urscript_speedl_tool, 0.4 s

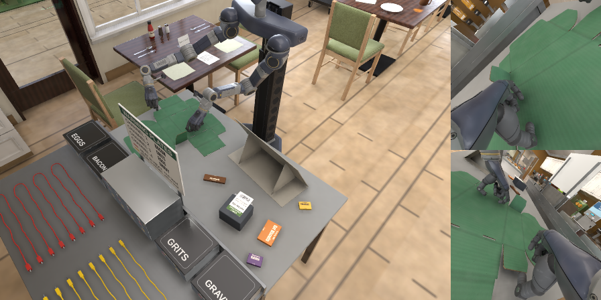R -427 1211 1423, 8 97 -24, 29 -26 -92, 32, tips 15 14 108, 16 79 109, 6 43 74, -10 40 66, -22 39 60. L -180 1251 1282, 0 100 -1, 74 1 68, 32, tips 16 -15 108, 16 -80 109, 6 -44 74, -10 -40 66, -21 -39 60. Base. Camera 2035, 0 75 67, 100 0 0

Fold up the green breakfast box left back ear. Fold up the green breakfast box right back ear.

speedl(in_tool([-0.010, 0.004, 0.006, 0.00, 0.00, 0.00]), a=5) # right
rq_move(171) # right
set_thumb([0.000, 0.000, 0.000]) # right
set_index([0.000, 0.000, 0.000]) # right
set_middle([0.000, 0.000, 0.000]) # right
set_ring([0.000, 0.000, 0.000]) # right
set_little([0.000, 0.000, 0.000]) # right
speedl(in_tool([0.003, 0.001, 0.018, 0.00, 0.01, 0.18]), a=5) # left
rq_move(170) # left
set_thumb([0.000, 0.000, 0.000]) # left
set_index([0.000, 0.000, 0.000]) # left
set_middle([0.000, 0.000, 0.000]) # left
set_ring([0.000, 0.000, 0.000]) # left
set_little([0.000, 0.000, 0.000]) # left
set_base([0.000, 0.000, 0.000])
